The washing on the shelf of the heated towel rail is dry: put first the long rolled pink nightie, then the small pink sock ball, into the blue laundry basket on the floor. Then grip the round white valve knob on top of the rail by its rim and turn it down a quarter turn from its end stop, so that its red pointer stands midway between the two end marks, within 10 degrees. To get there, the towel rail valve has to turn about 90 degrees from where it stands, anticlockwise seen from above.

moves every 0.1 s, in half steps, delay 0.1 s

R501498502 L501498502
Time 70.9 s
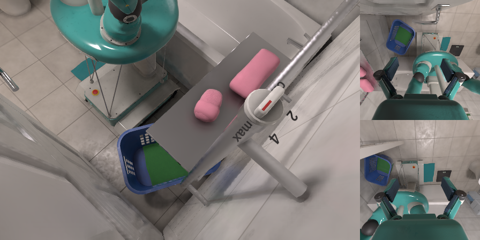C567 R319631393500600500427500568096e356575455 L410587346500600500427500568096e461567380

L518500497
L544506490
L568510486501500502500
L583510485500502504500
L590510486
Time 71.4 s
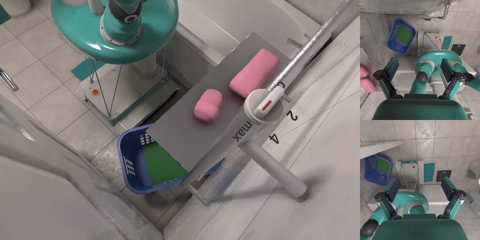C567 R319631394500600500427500568096e356575455 L423590343498600500427499569096e474565382

L596514490499500503500
R500496500 L598516491499500503500
L602514490
L603514487
L602514490498500501500
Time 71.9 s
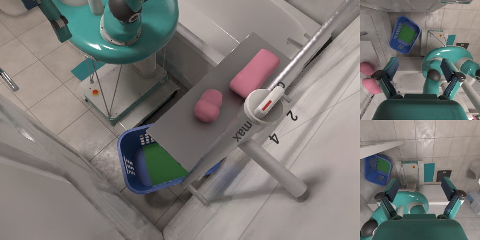C567 R319631394500600500427500568096e356575455 L447595340496600500427497569096e490565390

L605514491
L609514491
L607514492
L606512494498498496500
L605514497498498494500
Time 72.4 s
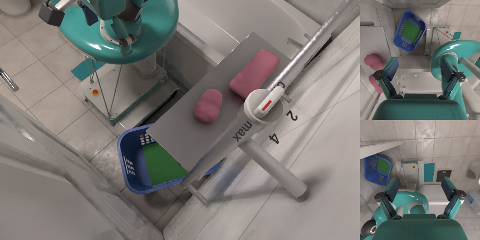C567 R319631394500600500427500568096e356575455 L480600337495600499427497568096e496564405

L605518501498498494500
L608518504498498494500
L612516509497498493500
L612516514497498493500
L609514517497498493500
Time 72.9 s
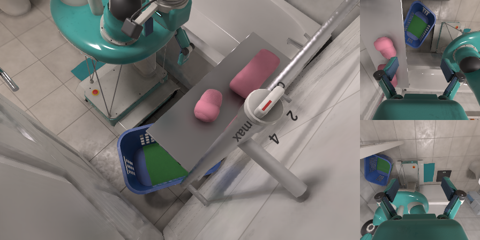C567 R319631394500600500427500568096e356575455 L506606338498600497426500567096e489562408

L608514515497498493500
L608518515497498493500
L607518516495498493500
L605516517496500495500
L605518518496500495500
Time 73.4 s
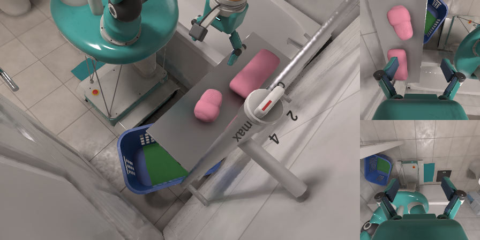C567 R319631394500600500427500568096e356575455 L535611343502600493425506566096e484562399

L604526519495500493500
L595528520495500493500
L585526521496500495500
L572522517496500495500
L559518516497500497500
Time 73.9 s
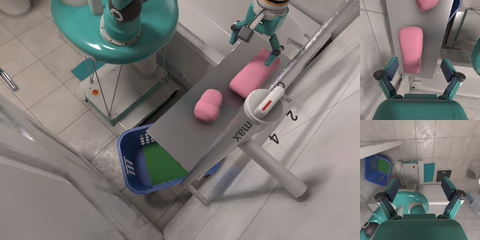C567 R319631394500600500427500568096e356575455 L563618349506599488426512566096e496567389

L538510512497498497500
L516502506
hold
hold
hold
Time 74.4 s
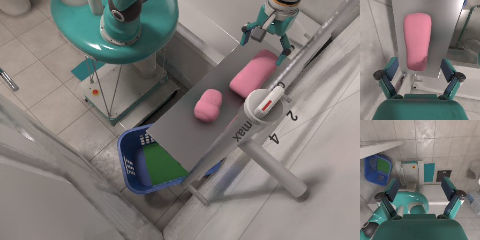C567 R319631394500600500427500568096e356575455 L567620350507599487425514565096e498568388

hold
L500496500
L500494500
hold
hold
L502500499
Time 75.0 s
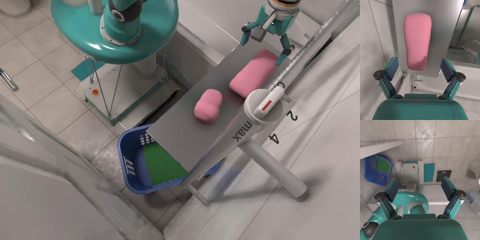C567 R319631394500600500427500568096e356575455 L567620350507599487425514565096e498568388

L508518494502500504500
L515538489504500505500
L515552489503500503500
L510556492501500502500
L504552494501500502500
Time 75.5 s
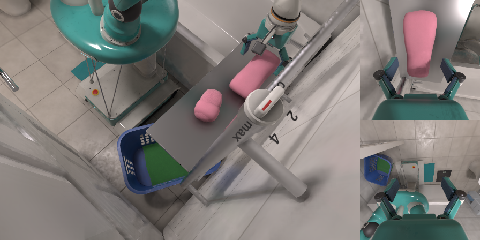C567 R319631393500600500427500568096e356575455 L570629348505599489425511565096e502570387

L501548493
L502542495
L501532497
L499516498
hold
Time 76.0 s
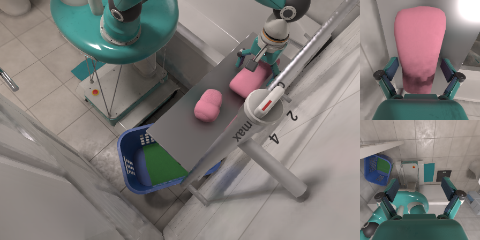C567 R319631394500600500427500568096e356575455 L570642347504599490425510565096e505572385

hold
L501496502500500500460
L503496501500500500460
L502496499500500500460
L502496499500500500460
L500498500500500500460
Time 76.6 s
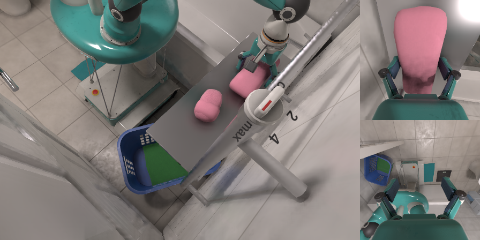C567 R319631394500600500427500568096e356575455 L571641347504599490425510565081e505572385

L501498502500500500490
L501498502500500500490
L501500502500500500490
L500500500500500500490
L500498500501500502490
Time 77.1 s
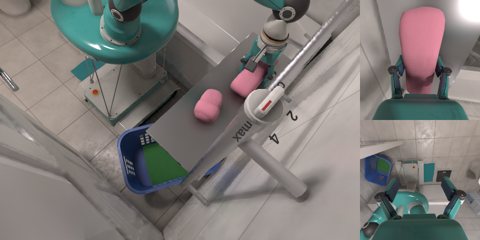C567 R319631394500600500427500568096e356575455 L571641347505599489425511565064e505572385

L500498500501500502490
L500500500500500500490
L500500500500500500490
L500500500500500500490
L500500500501500502490
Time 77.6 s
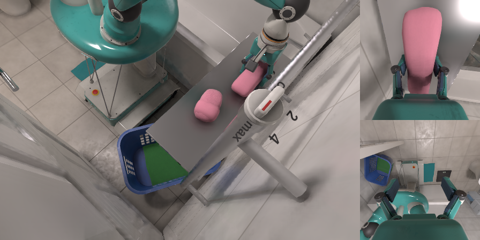C567 R319631394500600500427500568096e356575455 L571641347505599489425511565055e505572385

L500500500501500502490
L501502502500500500490
L501502502500500500490
L501502502503500501490
L501502502503500501490
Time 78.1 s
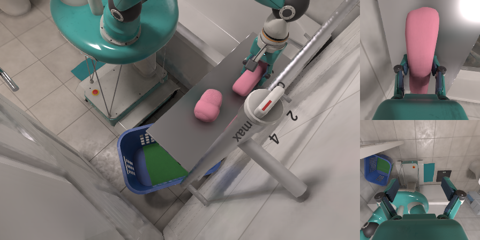C567 R319631394500600500427500568096e356575455 L571641347505599489425511565047e505572385

L501502502501500502490
hold
hold
L502480504500498500500
L501456508499498498500
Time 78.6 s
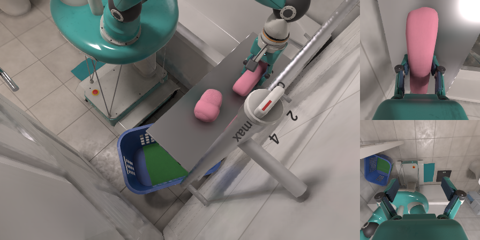C567 R319631394500600500427500568096e356575455 L571641347504599489425511565045e505572385

L485438517
L465436530
L444446543501502502500
L429460554502504504500
L421478555502504506500
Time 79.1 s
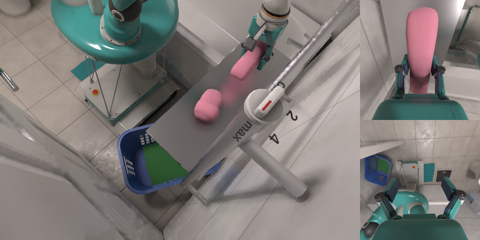C567 R319631394500600500427500568096e356575455 L562627355505599489425511565045e491565391

L418494552503504507500
L422510552504504509500
L424522552502504510500
L429526547501504508500
L432524540503502507500
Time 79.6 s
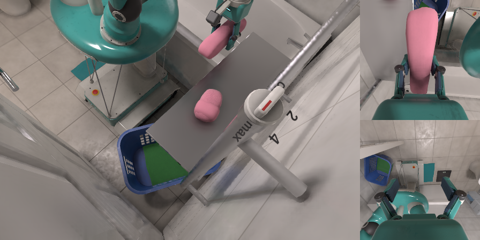C567 R319631394500600500427500568096e356575455 L542628368499599490427506568045e475562396

L440522534503502507500
L452518531502502506500
L473510518502502504500
L492500506
hold
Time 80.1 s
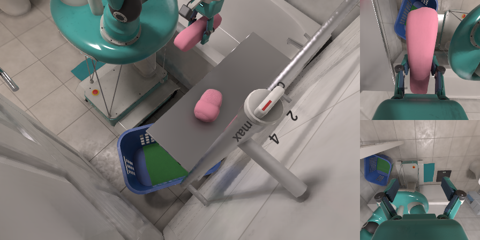C567 R319631394500600500427500568096e356575455 L528634376494599491428502569045e463561399

hold
hold
R500502500 L500502500
R500510500e500512500 L500510500e499514498
R501518502e500524500 L501518502e497526499
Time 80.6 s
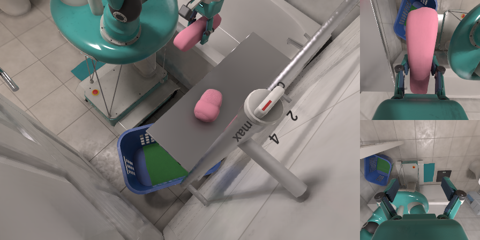C567 R319631393500600500427500568096e356576455 L528635376493599492428501569045e464562399

R501526502e500532500 L501526502e497534499
R500534500e500536500 L500534500e500538500
R502542499e500540500 L500542500e500540500
R500550500e498540501 L500548500e502540499
R500544500e498540501 L500542500e502540499
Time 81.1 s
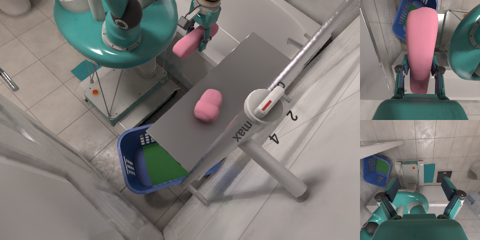C567 R319641393500600500427500568096e356584455 L528644377493599492428501569045e464570399

R501536502e500540500 L500534500e499540498
R501534502e500540500 L501534502e497540499
R500536500e500540500 L501536502e499540498
R500538500e500540500 L500538500e500540500
R500536500e500540500 L500536500e500540500
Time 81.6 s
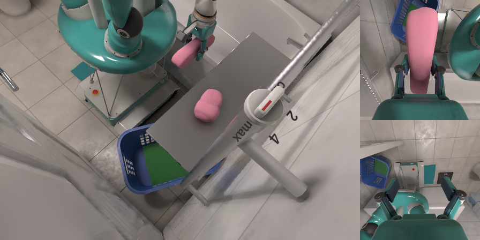C567 R319653393500600500427500568096e356595455 L528656377493599492428501569045e464581399

R501536502e500540500 L500536500e499540498
R501536502e500540500 L500534500e499540498
R500538500e500540500 L500536500e499540498
R500536500e500540500 L501536502e499540498
R501534502e500540500 L501534502e499540498
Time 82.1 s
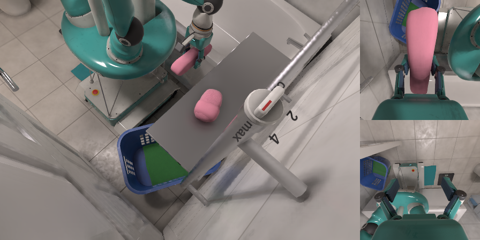C567 R319665393500600500427500568096e356609455 L528669376493599492428501569045e464595399

R501536502e500540500 L500536500e500540500
R500536500e500540500 L502534499e500540500
R500536500e500540500 L500536500e499540498
R500536500e500540500 L500536500e499540498
R500536500e500540500 L500536500e499540498
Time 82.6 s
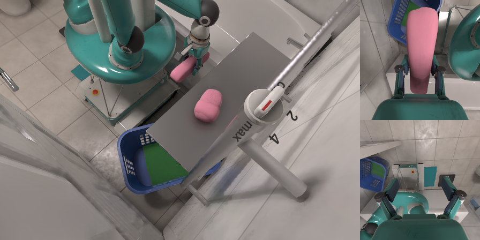C567 R319676394500600500427500568096e356620455 L528680376493599492428501569045e464606399

R500536500e500540500 L501534502e499540498
R501536502e500540500 L501536502e499540498
R501536502e500540500 L500536500e500540500
R500536500e500540500 L500536500e500540500
R500536500e500540500 L500536500e499540498
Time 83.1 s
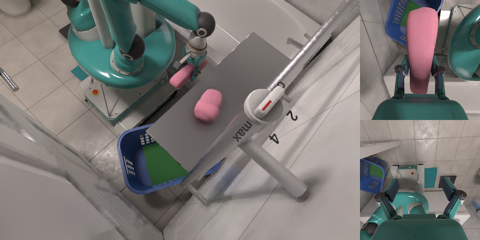C567 R319687394500600500427500568096e356631455 L528691376493599492428501569045e464617399

R500536500e500540500 L500534500e499540498
R500530500e502540499 L500528500e497540499
R502522499e502536499 L501520502e497536499
R502512499e502522499 L501512502e497524499
R500504500 L500504500
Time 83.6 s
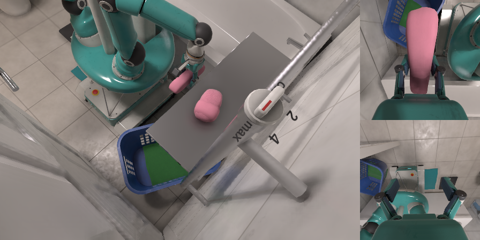C567 R319696393500600500427500568096e356641455 L528699377493599492428501569045e463627399

hold
R501498502
hold
hold
R500498500 L504524494501500502500
L507554486502502504500
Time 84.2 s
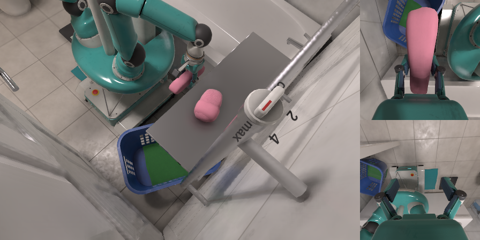C567 R319696394500600500427500568096e356641455 L528700376493599492428501569045e464627399

L511574480502504506500
L510582476503502507500
L509592475503502507500
L508598473503504507500
L508600473504504505500
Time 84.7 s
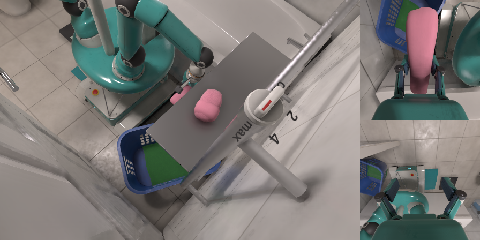C567 R319696394500600500427500568096e356641455 L530724370486599496430493571045e484628395

L511598474504502505500
L511598474504502505500
L511600474504504505500
L505598472503504503500
L501596467503502503500
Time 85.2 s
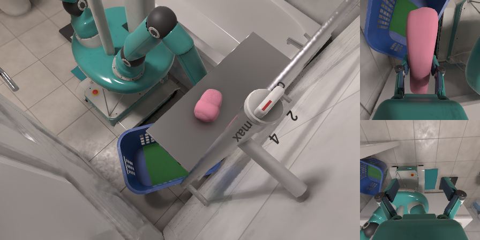C567 R319696394500600500427500568096e356641455 L532750363481598501433486573045e503637384

L502598469503502503500
L505600472503502503500
L504602474503502501500
L501602476503502501500
L496602476503502501500
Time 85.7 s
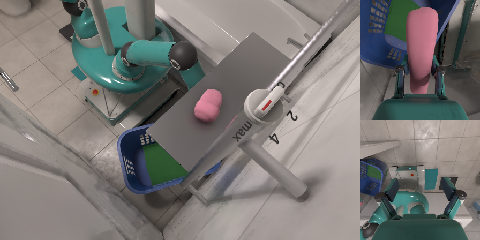C567 R319696394500600500427500568096e356641455 L533779355478597506435481574045e521657369

L496602476503502501500
L498602475500502500500
L500600474500504500500
L499598477
L498598479499502498500
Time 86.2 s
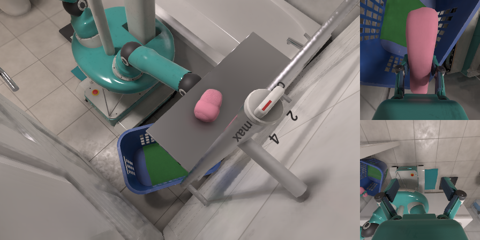C567 R319696394500600500427500568096e356641455 L532811347476597509438478575045e530689356

L498600479
L497602477499502498500
L495602478498502496500
L494600481498502494500
L492598482496502495500
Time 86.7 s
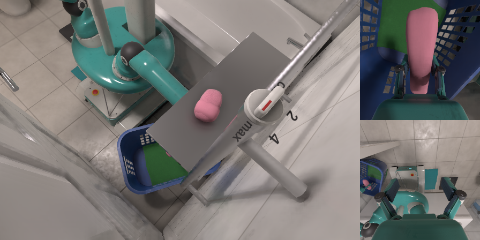C567 R319696393500600500427500568096e356641455 L531838342478597510439478576045e530712352

L491600480495502493500
L493602479492502492500
L492600482492502490500
L493592490491500489500
L496584495491500489500
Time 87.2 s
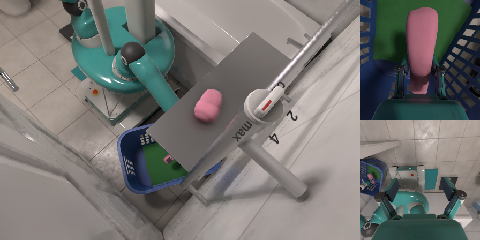C567 R319696393500600500427500568096e356641455 L528870337484599505439486578045e520748355

L498572496489500489500
L498560496489500489500
L501544497492500490500
L502530499494500492540
L502514499496500495540
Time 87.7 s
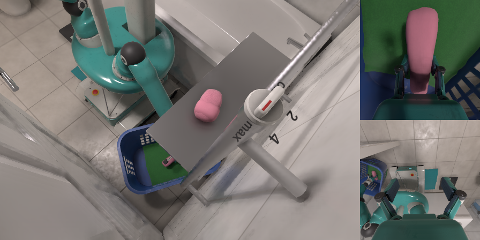C567 R319696393500600500427500568096e356641455 L527887336492600498439497579045e512764362

L500502500497500499540
L502496499500500500540
L502496499500500500540
hold
hold
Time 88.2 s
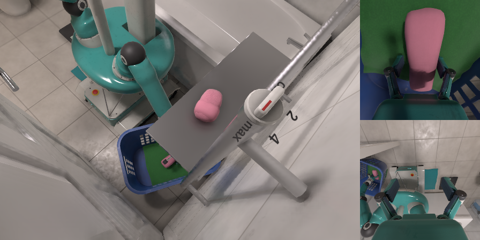C567 R319696393500600500427500568096e356641455 L528889336494600496439500579082e510767364

hold
hold
hold
L502478499503500503500
L502454499509498507500
L503432503512496508500
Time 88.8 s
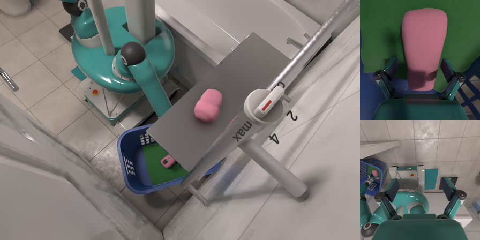C567 R319696393500600500427500568096e356641455 L528888336494600497439498579096e512765363

L499416509513496510500
L495402509513496510500
L488394507513496510500
L482392503512496508500
L481392501511494506500
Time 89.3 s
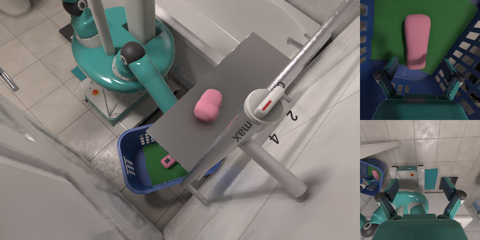C567 R319696393500600500427500568096e356641455 L526862338485599508436484575096e523732350

L482394503509494507500
L483396507509496507500
L485396506509496505500
L484396504506496504500
L476396506506496504500
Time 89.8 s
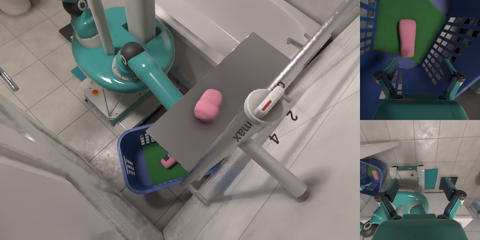C567 R319696393500600500427500568096e356641455 L522836339481597515434477571096e524710346

L470398506505494502500
L472398505505494502500
L476394506505496502500
L477394507503496501500
L475394508503496501500
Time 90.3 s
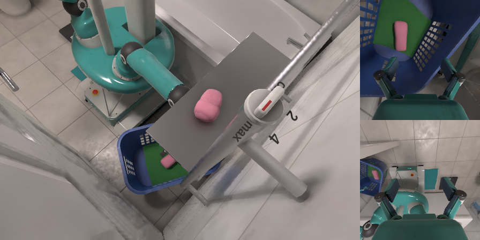C567 R319696393500600500427500568096e356641455 L516808340479596517431473567096e519683348

L474396506503494501500
L474394505503494501500
L476394506502496499500
L477394507500496500500
L474394506500494500500
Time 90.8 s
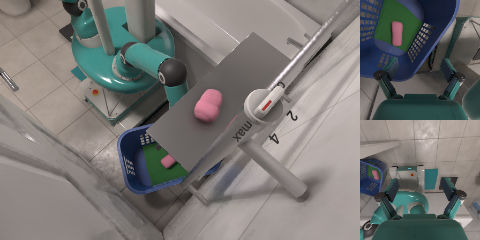C567 R319696393500600500427500568096e356641455 L509780342479596517428473564096e510657359

L472394505500494500500
L472394505500496500500
L473394507498496501500
L475394508497494499500
L479392507497494499500
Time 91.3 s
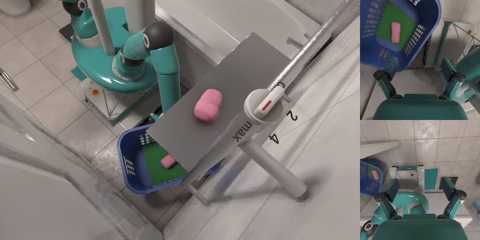C567 R319696393500600500427500568096e356641455 L500748345480597514424475560096e495635382

L481392506497494499500
L483394505497494499500
L482392508496496500500
L483390511496496500500
L488390514496494500500
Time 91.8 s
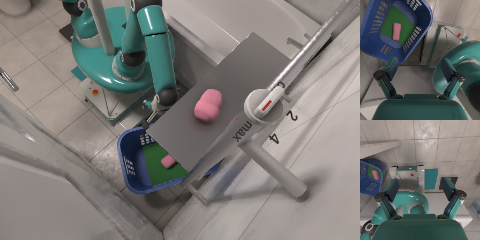C567 R319696393500600500427500568096e356641455 L496722347481598510421479557096e488628400

L492390512496494502500
L494388507496494502500
L497388503494492500500
L502388504494492500500
L507390506494494500500
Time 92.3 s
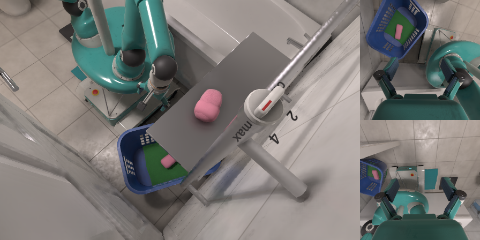C567 R319696394500600500427500568096e356641455 L493690350482598502417483553096e484627418

L509392505491494499500
L510392502491492499500
L517392504488490498500
L526394504485490495500
L534396508482490493500
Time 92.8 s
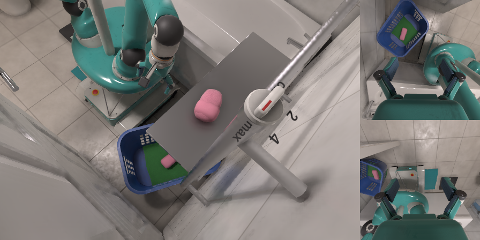C567 R319696393500600500427500568096e356641455 L497661351483598491413489548096e484627420

L542402508479488491500
L554412503477484486500
L562424498477482481500
L571444489483484481500
L580462479488486481500
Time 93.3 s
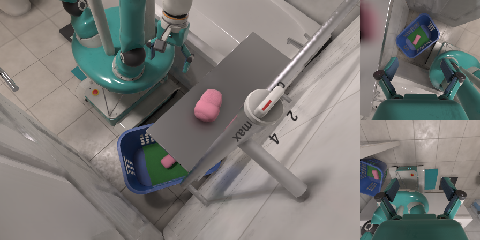C567 R319696394500600500427500568096e356641455 L508639352496596472407507537096e476626415

L583474476489488485500
L583482480491490489500
L574488484494492492500
L560494488495494493500
L537496495
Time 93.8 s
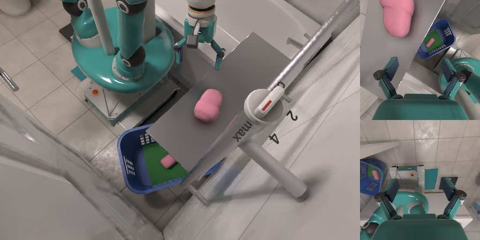C567 R319696393500600500427500568096e356641455 L529633347510593464406520526096e479627398

L515496500
L504496500499500498500
hold
L500496500
R500492500 L500492500
